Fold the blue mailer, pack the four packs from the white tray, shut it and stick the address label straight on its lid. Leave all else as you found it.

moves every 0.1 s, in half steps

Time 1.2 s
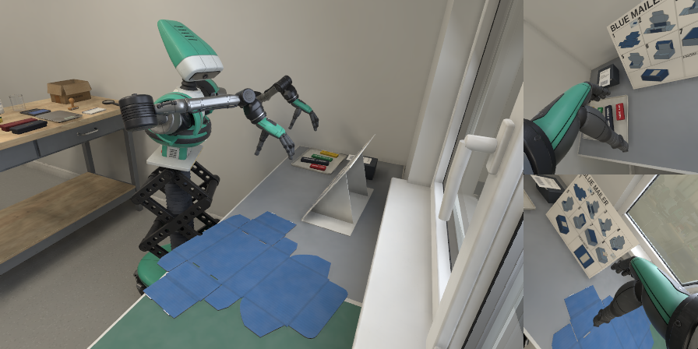C525 R514606518500600500600500496096t515488623i521606624m504606625r487607622l472604602e414563479 L551614620500600500400500504096t515512623i521394624m504394625r487393622l472396602e490602691

hold
B499498498
B498493494
B496486488
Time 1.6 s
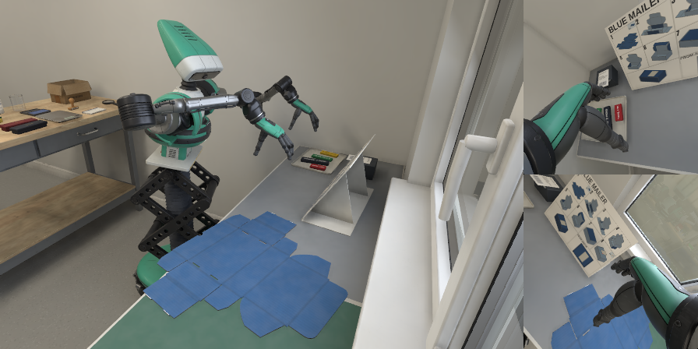C525 R513606516500600500600500495096t515488623i521606624m504606625r487607622l472604602e413563478 L551615617500600499400500505096t515512623i521394624m504394625r487393622l472396602e490602689

B494479481
B492472475
B490466470
B488461465
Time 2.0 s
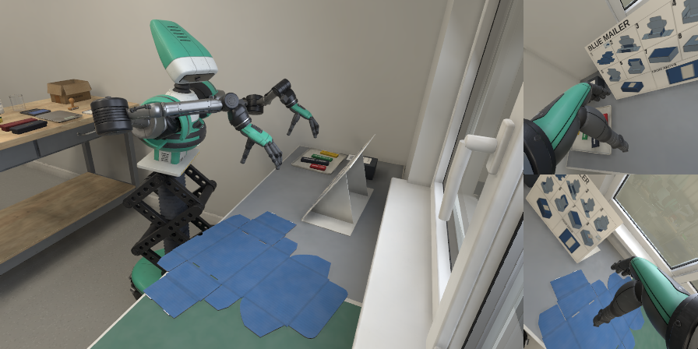C525 R501606494499600500599501487096t515488623i521606624m504606625r487607622l472604602e400563467 L547615592500600499401500513096t515512623i521394624m504394625r487393622l472396602e492602671

B486457462
B485454459
B485452457
B484451456
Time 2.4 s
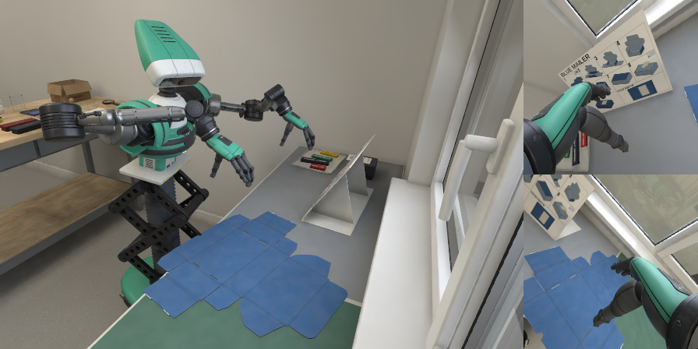C525 R479606464500600500597500474096t515488623i521606624m504606625r487607622l472604602e376563450 L536614556500600500403500525096t515512623i521394624m504394625r487393622l472396602e492602642

B484451456
B485452457
B486454459
B486457462
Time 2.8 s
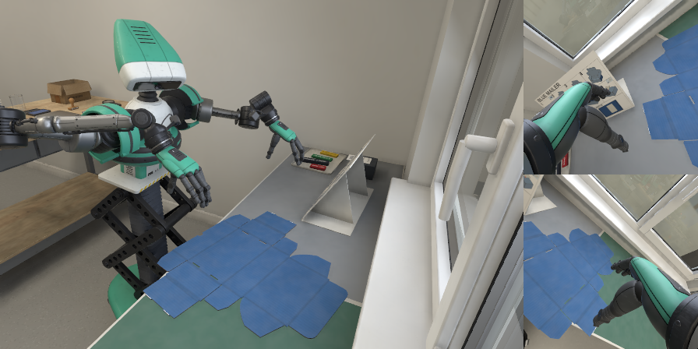C525 R453607436500600501593500462096t515488623i521606624m504606625r487607622l472604602e349563435 L522614520500600500407500537096t515512623i521394624m504394625r487393622l472396602e489602611

B488462465
B490467470
B492473476
B494479482
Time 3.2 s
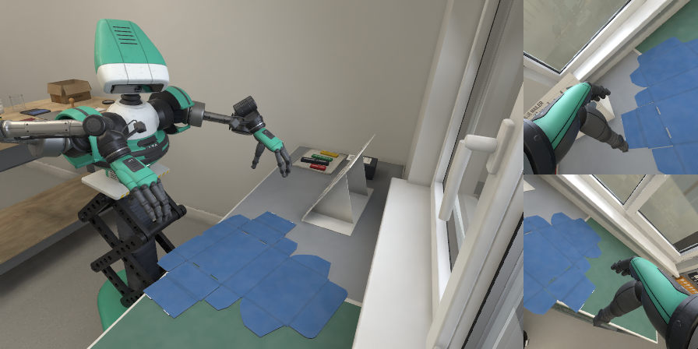C525 R434607420500600501589500455096t515488623i521606624m504606625r487607622l472604602e328563427 L509614498500600500411500545096t515512623i521394624m504394625r487393622l472396602e483602589

B496486488
B498493494
hold
hold
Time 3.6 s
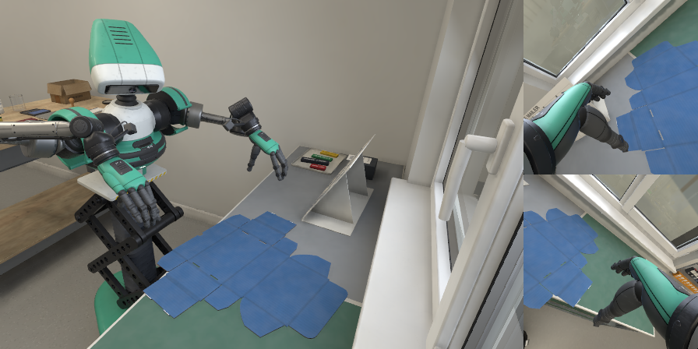C525 R430606418500600500588500453096t515488623i521606624m504606625r487607622l472604602e323563426 L507614494500600500411500546096t515512623i521394624m504394625r487393622l472396602e482602584

hold
hold
hold
R500500500
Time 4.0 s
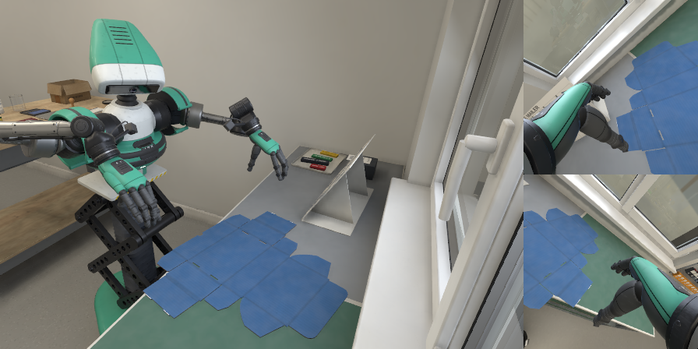C525 R430606418500600500588500453096t515488623i521606624m504606625r487607622l472604602e323563426 L507614494500600500411500546096t515512623i521394624m504394625r487393622l472396602e482602584

R504500506505502498500
R511502515515506493500
R519502524528510487500e500512496
R526500533543514482500e500516494
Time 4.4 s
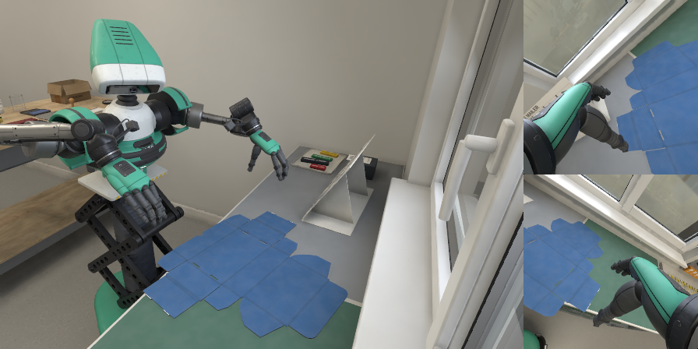C525 R434607422507599515586502449096t515488623i521606624m504606625r487607622l472604602e324565425 L507615494500600500411500546096t515512623i521394624m504394625r487393622l472396602e482602584

R535494543558518477500e502524490
R543484550570524473500e500532487
R551472551583530472500e506538485
R557458547599534471500e508544484
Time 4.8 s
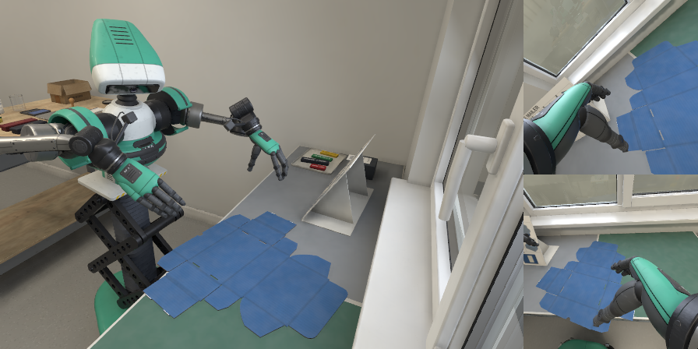C525 R445602435533572561576518438096t515488623i521606624m504606625r487607622l472604602e324571422 L507615494500600500411500546096t515512623i521394624m504394625r487393622l472396602e482602584

R561446536612538474500e510542485
R562432517624542476500e516546485
R562428494635544482500
R561428468644544488500
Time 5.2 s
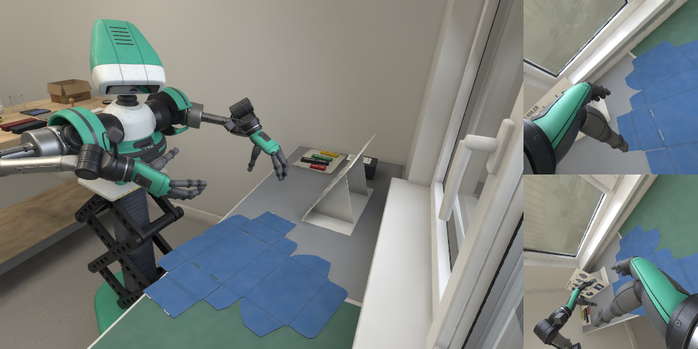C525 R459584437563493577564562454096t515488623i521606624m504606625r487607622l472604602e328582419 L507615494500600500411500546096t515512623i521394624m504394625r487393622l472396602e482602584

R561444440652542493500
R559470417659540498500
R558506402665540505500e538554489
R555534399667534510500e542546490
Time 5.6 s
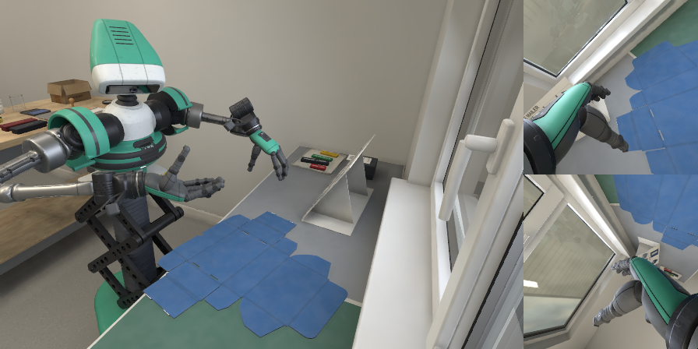C525 R472578415577437504560576526096t515488623i521606624m504606625r487607622l472604602e335594415 L507614494500600500411500546096t515512623i521394624m504394625r487393622l472396602e482602584

R552544408665528509500
R547558421664526506500
R543572431660528507500
R537592437651530508500
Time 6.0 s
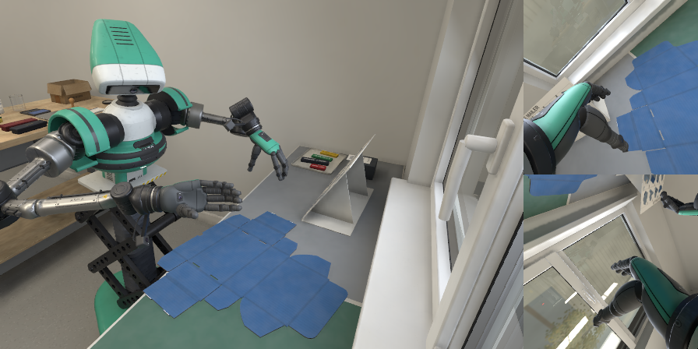C525 R482594395571485432570512571096t515488623i521606624m504606625r487607622l472604602e346604414 L507615494500600500411500546096t515512623i521394624m504394625r487393622l472396602e482602584

R530602456641532511500
R522612476631532515500
R509614486616534520500e542544514
R496610494602532524500e536548518
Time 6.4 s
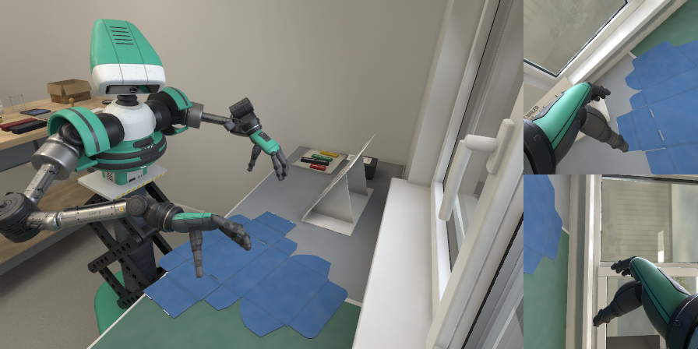C525 R485622390550559437586466537096t515488623i521606624m504606625r487607622l472604602e356613416 L507614494500600500411500546096t515512623i521394624m504394625r487393622l472396602e482602584

R486604510593526526500e530544518
R482594525582522527500e525540518
R483578534570516524500e522534517
R484562537559512520500e518528515
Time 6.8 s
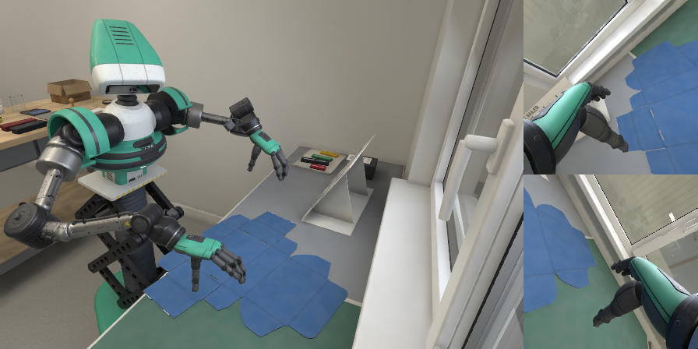C525 R480642398530593476595470504096t515488623i521606624m504606625r487607622l472604602e362622420 L507615494500600500411500546096t515512623i521394624m504394625r487393622l472396602e482602584

R485546535547508518500e514522514
R489532530536506513500e511516511
R492518521524504509500e508510507
R496510511
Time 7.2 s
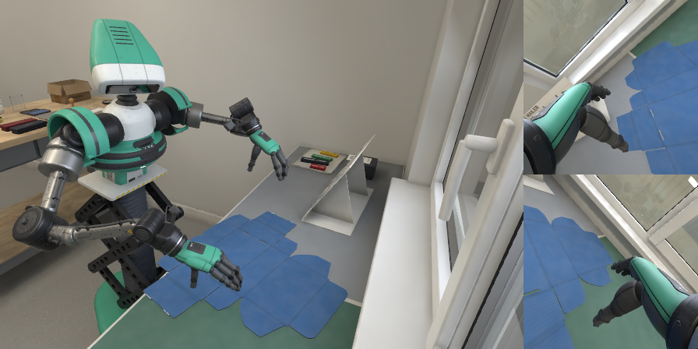C525 R478649404521598498598479493096t515488623i521606624m504606625r487607622l472604602e364626422 L507615494500600500411500546096t515512623i521394624m504394625r487393622l472396602e482602584

hold
R500500500500500500500
hold
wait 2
Li498500500m500512501r500507501l500501501
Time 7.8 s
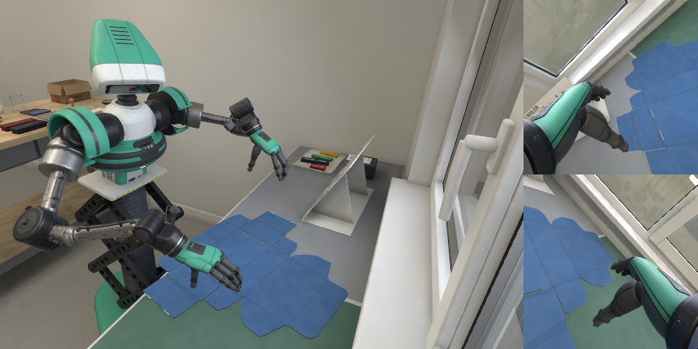C525 R478649404521598499598479493096t515488623i521606624m504606625r487607622l472604602e364626422 L507615494500600500411500546096t515512623i521394624m504394625r488393622l472396602e482602584

Li496500500m500543488r500533498l502518507
Li495500500m501558464r501561474l505549500
Lm502541455r502553453l507561474
Li498500500m502517468r499526453l504540454
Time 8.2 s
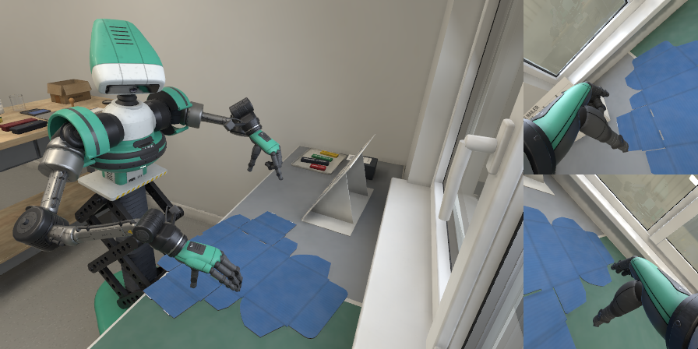C525 R478649404521598498598479493096t515488623i521606624m504606625r487607622l472604602e364626422 L507615494500600500411500546073t515512623i516396624m505453591r489455595l477448600e482602584

Lm501504487r501506475l501514463
Lm500502493r501501493l500500482
Lm500500495r501500498
Rm500499500 Lr501500498l500499497
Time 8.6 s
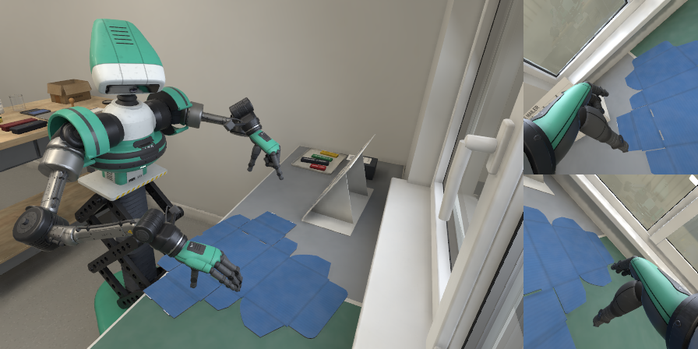C525 R478649404521598498598479493096t515488623i521606624m504606625r487607622l472604602e364626422 L507615494500600500411500546072t515512623i515394624m506457575r490460570l478461561e482602584

Ri498500500m500488501r500494501l500499501 Lr500500498l501500498
Ri496500500m500457488r500467498l502482507 Lr500500497
Ri495500500m501443464r502439474l505451500 Lr500500498
Rm502459455r502447453l507439474
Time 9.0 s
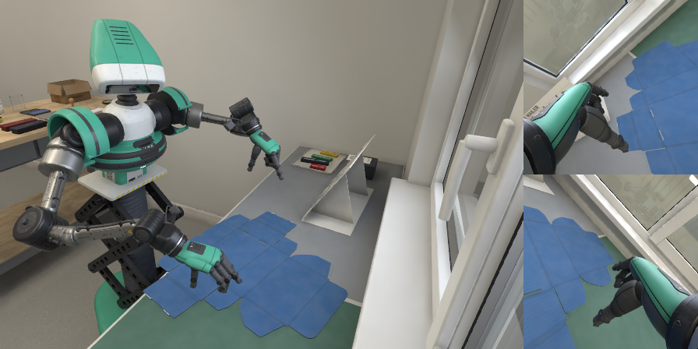C525 R478649404521598498598479493080t515488623i517606624m505560610r486566616l473579609e364626422 L507615494500600500411500546072t515512623i515394624m506456574r490460567l479461559e482602584

Ri498500500m502483468r504473453l505459452
Rm501496487r501494475l503487463
Rm500498493r500499493l500500485
Rr500500498l501500498
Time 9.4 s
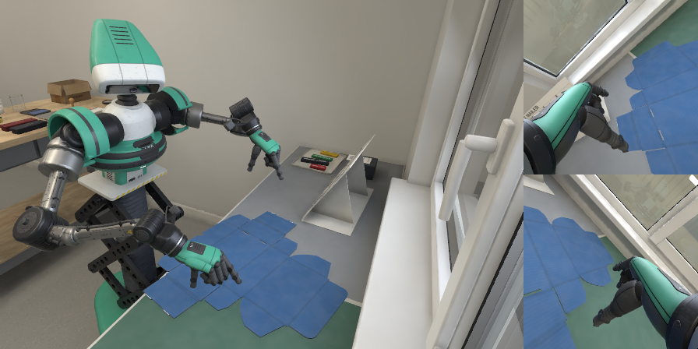C525 R478649404521598498598479493072t515488623i515606624m506543576r490539570l478538563e364626422 L507615494500600500411500546072t515512623i515394624m506456574r490460567l479461559e482602584

Rt500505501i500495501m500500497r500501496l500501496 L508508497498506499500t500495501i500504501
Rt500510502i500490502 L526528488495520496500t500490502i500510502
Rt500512501i500488501 L539546481494532493500t500488501i500512501
Rt500511499i500487494 L545554478492536493500t500489499i500513495
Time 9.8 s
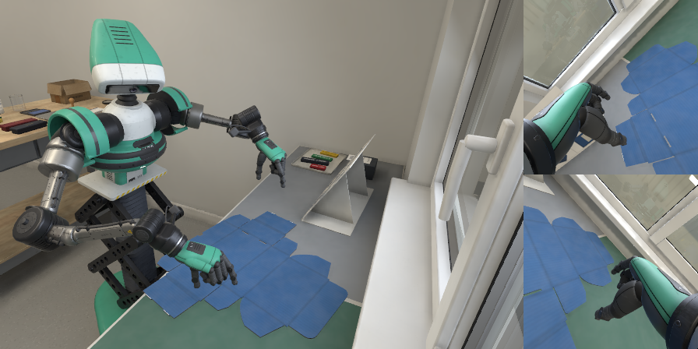C525 R478649404521598498598479493054t515499625i515593625m506543574r490540566l478539559e364626422 L513622491503600497421504561054t515501625i515407625m506456574r490460567l479461559e481605586

R498498499t500510494i500489490l501500500 L546552479491536495500t500490494i500511491
Rt500510488i500495492 L546550479491536495500t500490488
R501518498t500504494i500497494 L545552478490536492500t500496494i500503493
R511560493t500503494 L545552476490534492500t500497494
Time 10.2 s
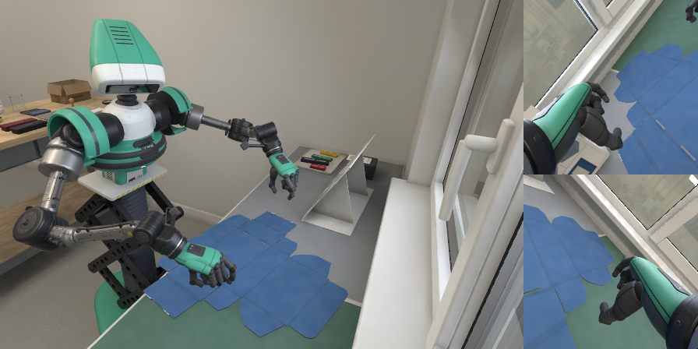C525 R478652404521598498598479493038t516510616i515583615m506543574r490540566l479539560e364626422 L522633486505599490440511579039t516490616i515417615m506456574r490460567l479461559e480610588

R515590489t500503499i500497499r500500499 L547552477490534492500t500497499i500503499r500499499
R513594488t499501497i500500499 L547552477492536493500t498499497i499500499
R509572493 L547552477492536493500t500500498
R503534497500500500500 L545552476490536492500i500499499
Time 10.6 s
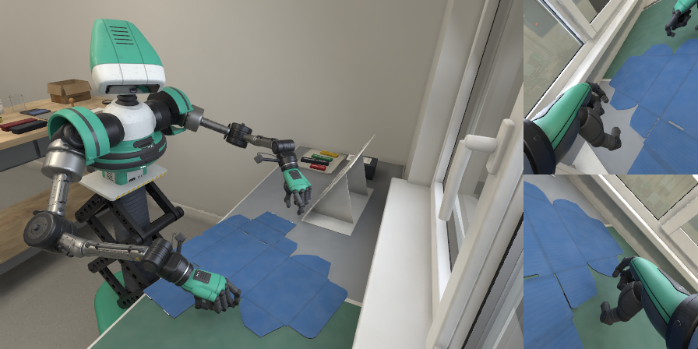C525 R481669402521598499598479493036t515512613i515582613m506543574r490540566l479539559e367631426 L532644480506599484463517591036t515488612i515418613m506456574r490459566l479461559e479613583

L540560479491528495500
L530582483495514496500
L520596486
L514594490e487522467
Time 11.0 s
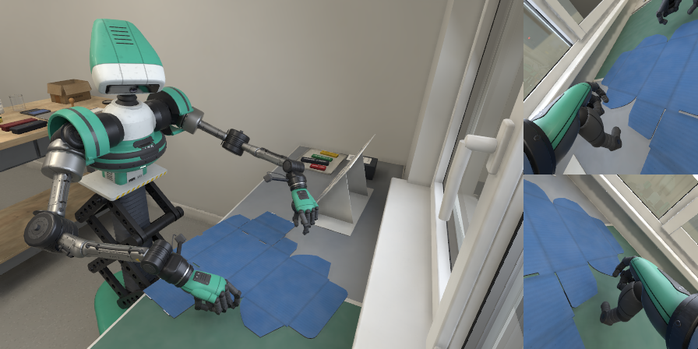C525 R480669402521598499598479494036t515511612i515582613m506543574r490540566l479539559e367632426 L538662477505598480473520594037t515488612i515418613m506456574r490459566l479461559e476618573

L509570493e490514475
L503534497
hold
hold
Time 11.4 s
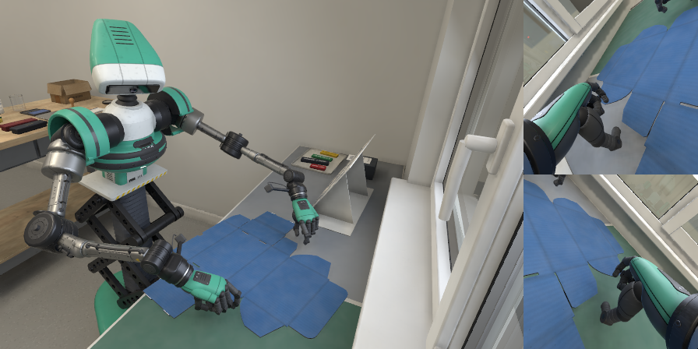C525 R480669402520598499598479494036t515511612i515582613m506543574r490540566l479539559e367632426 L539669476506598480472521594037t515488612i515418613m506456574r490459566l479461559e475620570

hold
hold
R499502502 L497502501
R498514512500498500500 L491514507
R495526524 L482526513
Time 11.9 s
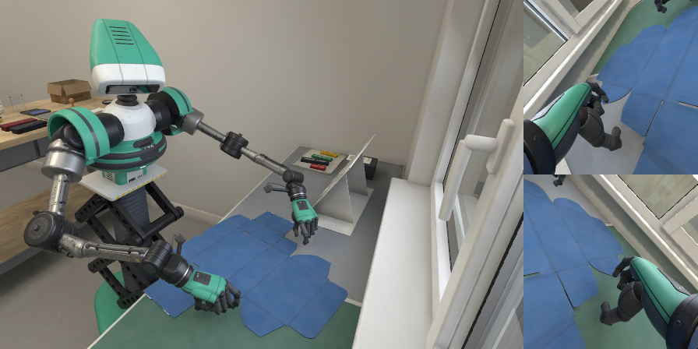C525 R480670403521598499598479494036t515511612i515582613m506543574r490540566l479539559e366632426 L538670477506598480472521594037t515488612i515418613m506456574r490459566l479461559e475621571

R498524523 L485522507
R502512511 L491512501
R505508508 L494504493
R507506509t502499500 L493506489t500501500
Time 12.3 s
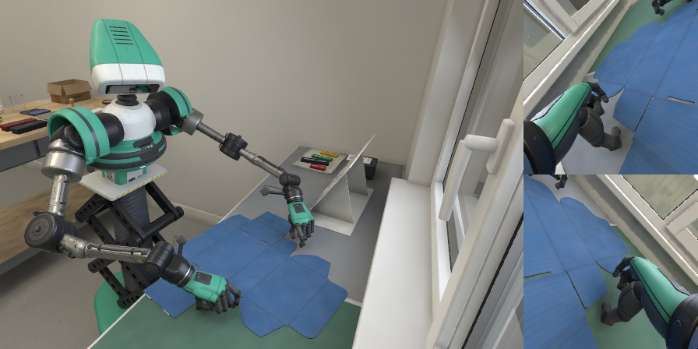C525 R480673406521598499598479494036t514512612i515582613m506543574r490540566l479539559e366633427 L536673478506598480472521594036t515488612i515418613m506456574r490459566l479461559e474623573

R508506512t502499501 L492506488t500501501
R510504512 L492506488
R510504512t502499501 L492506488
R509504510t503499501 L492506488
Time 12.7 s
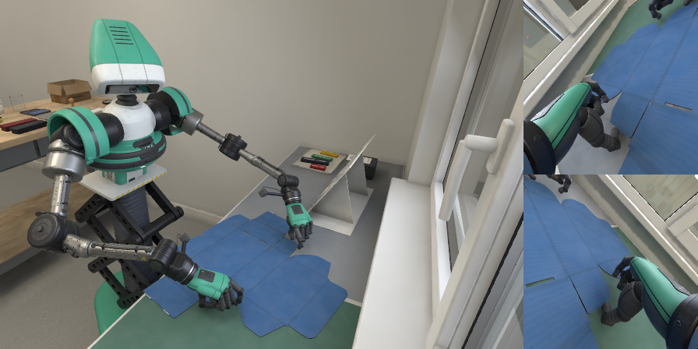C525 R482673408520598498598480495037t512511612i515582613m506543574r490540566l479539559e367634428 L534673475506598480472521594037t512489612i515418613m506456574r490459566l479461559e474623572

R507506509
Rt506500501 Lt505500501
R506506507 Lt507499501
Rt508501500
Rt509502500 Lt508499500
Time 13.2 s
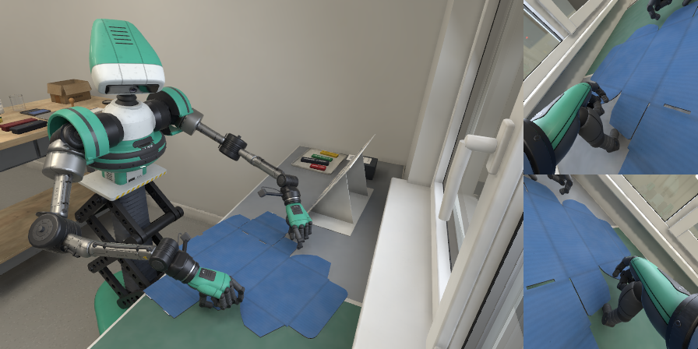C525 R482673408520598498598480495038t511510613i515582613m506543574r490540566l479539559e368634428 L534673475507598481473520594038t511490612i515418613m506456574r490459566l479461559e474623572

R504500506503502497500t510502500 L497500492497498503500t509499500
R507494505506502496500t510502500 L497492492494496504500t510498500
R525492497505496498500t511502499 L500490494494492504500
R544494491503490497500t511503499 L504492495495488502500t511497499
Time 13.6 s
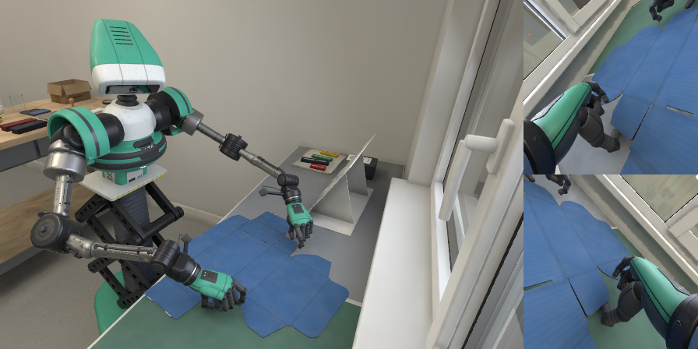C525 R485672407521598501598479497039t513509613i515582613m506543574r490540566l479539559e369634428 L535672475506598480469521593039t512491613i515418613m506456574r490459566l479461559e474623573

R555496489503486499500t510504498 L507496494497484501500
R558498488503486499500 L507498494497482501500
R560496488501486498500t510505498 L507496494497482501500t511496498
R556496493501486498500 L505498493497484501500t511495498
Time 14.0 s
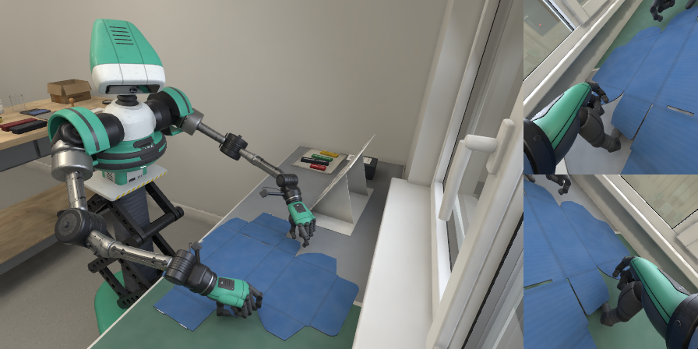C525 R496672402520598503597479508038t514510613i515582613m506543574r490540566l479539559e385630430 L538672476508598480459521588039t513490613i515418613m506456574r490459566l479461559e474623574

R540496500t510505498 L501498492497488501500
R521498508501498498500 Lt510495498
hold
Rt510505497 Lt511494497
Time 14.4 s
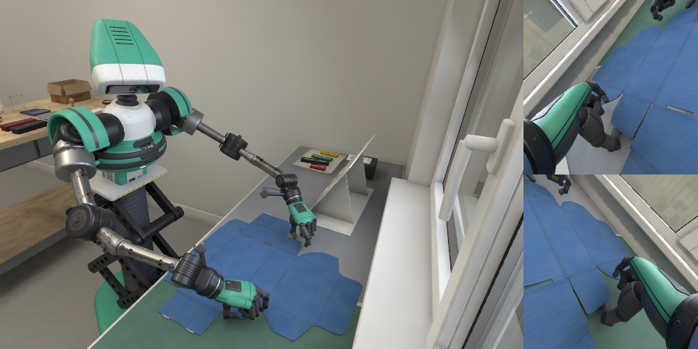C525 R499672401521598503597479512037t513510613i515582613m506543574r490540566l479539559e391626431 L538672476509598480456522587038t513490613i515418613m506456574r490459566l479461559e474623574

Rt510506497
hold
R508494514505502498500t511505498 L492492486
R509488516508502497500 L491488484495498502500
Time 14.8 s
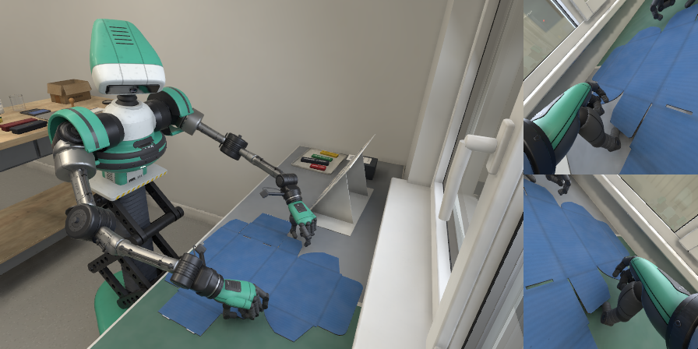C525 R499671401521598504597479511036t513512612i515582613m506543574r490540566l479539559e391626431 L538672477508598480456522587037t513489612i515418613m506456574r490459566l479461559e474623574

R511476517510504495500 L492474482492496505500
R512464519515506493500t511505499 L488462481486494510500
R515456527520508493500t511505499 L485452471481492512500t512495498
R520456537524510492500 L480454463478490513500t512495499
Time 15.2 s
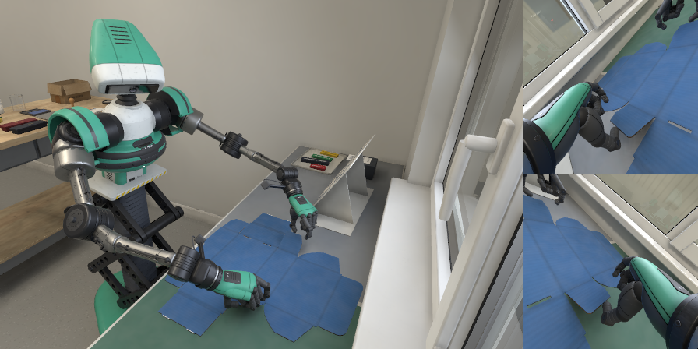C525 R500662404526596513596474505035t513513611i515582613m506543574r490540566l479539559e391626431 L537662474504596471451527583035t514487610i515418613m506456574r490459566l479461559e475622576

R527464549528512489500t511504500 L475462448477488515500t511496500
R533478555528512489500 L471478440477488517500
R536496558518508492500t506499502 L469496435483492511500t506501503
R536510563t504495503 L471510436t504505503
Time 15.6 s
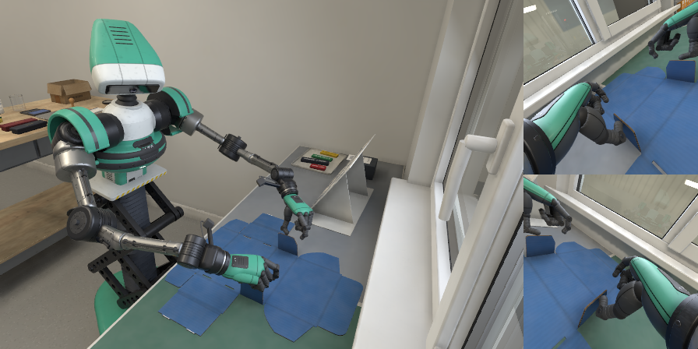C525 R507657415533591525594468495031t524517610i515582613m506543574r490540566l479539559e391628433 L531657462497591459444532576032t524483611i515418613m506456574r490459566l479461559e473623572

R532524561503502499500t501494503 L471522440t501506502
R529526558t500495502 L472526444498498499500t500505501e490500460
R523534547t498496501 L475536454t498504501
R518538537t496497500 L481538465t496503501
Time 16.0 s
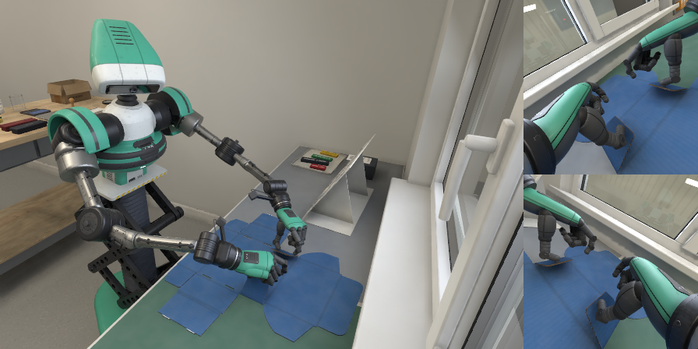C525 R512663425533591526594467494036t523512613i515582613m506543574r490540566l479539559e394632437 L525663452497591458443533575037t524489612i515418613m506456574r490459566l479461559e471624563

R512536524t495498500 L488534476t495502500
R506528513t496499499 L494528487t496501500
R502516505t494500499 L498516495t494500500
Rt494500499 L500506500t493499500
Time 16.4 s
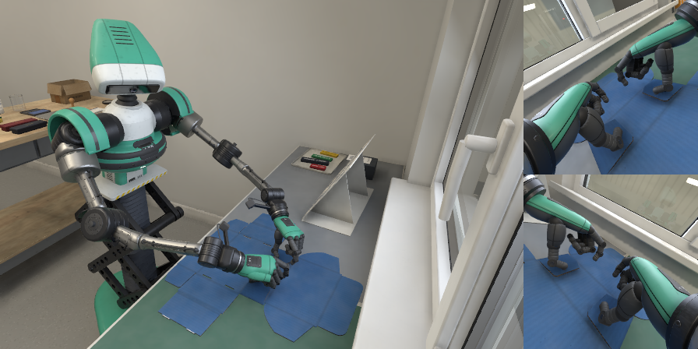C525 R514669429533591526594467494038t517510612i515582613m506543574r490540566l479539559e396633440 L524668448497591458443533575038t518490612i515418613m506456574r490459566l479461559e469625559

Rt495501500 Lt494499499
Rt497501500 Lt496499499
L500500500
hold
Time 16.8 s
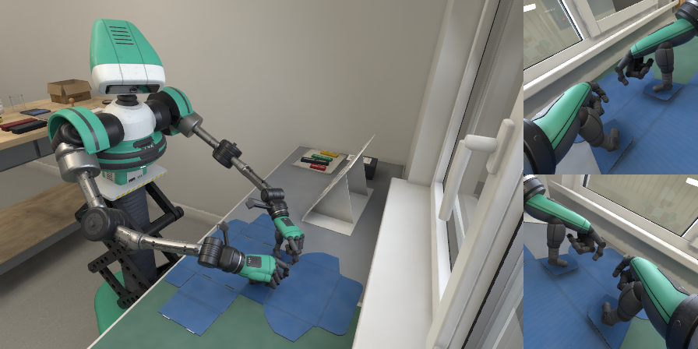C525 R514669429533591526594467494036t513512612i515582613m506543574r490540566l479539559e396633440 L524669448497591458443533575037t512488612i515418613m506456574r490459566l479461559e469625559

R495482492495498502500 L503482508505502498500
R486446475482494508500 L513446528516506491500t501500500
R474422460472490513500t501500500 L518422548525510484500
R461426455469488514500t502500500e483456453 L516424559530514482500t502500501
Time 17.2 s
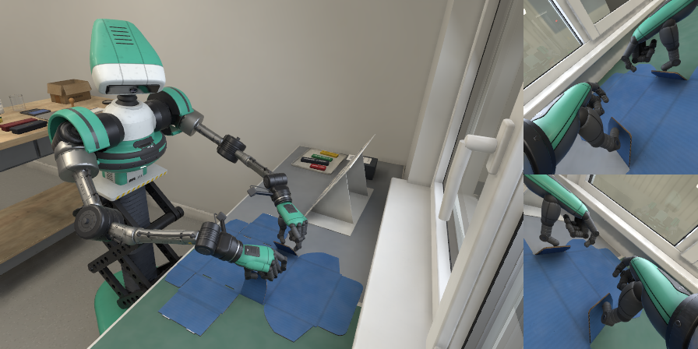C525 R510658422526596513596473503036t513512612i515582613m506543574r490540566l479539559e395629435 L527657455504595470450527582037t513488612i515418613m506456574r490459566l479461559e472621563

R448446451472488511500 L509444572527512485500t502500501
R435470446480492507500 L505468583519508490500
R425490444490496505500 L503490595510504495500t501500500
R419504444497498503500 L500506603e502504597
